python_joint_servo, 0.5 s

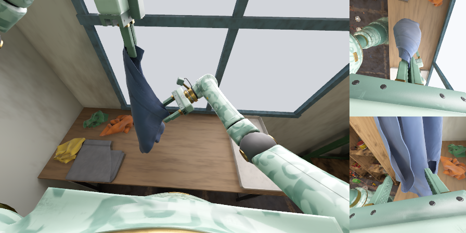R joints 47 -2 -35 56 120 -108 -47, 444 85 1213, -37 80 -47, 91 42 0, 71. L joints 104 31 -75 91 162 -146 -153, 434 151 1482, 0 0 -100, 99 -11 0, 3. Torso joints 618. Base. Head 5 52. Camera 88 7 1650, 61 5 -79, 9 -100 0
right.servo_j([0.815, -0.032, -0.607, 0.984, 2.088, -1.889, -0.820])
right.gripper.move(0.071)
left.servo_j([1.824, 0.539, -1.304, 1.590, 2.834, -2.553, -2.669])
left.gripper.move(0.003)
torso.move(0.618)
base.move(0.000, 0.000, 0.000)
head.move(0.088, 0.906)

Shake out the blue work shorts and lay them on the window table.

right.servo_j([0.813, -0.032, -0.607, 0.986, 2.088, -1.889, -0.821])
right.gripper.move(0.042)
left.servo_j([1.827, 0.539, -1.306, 1.589, 2.837, -2.554, -2.669])
left.gripper.move(0.000)
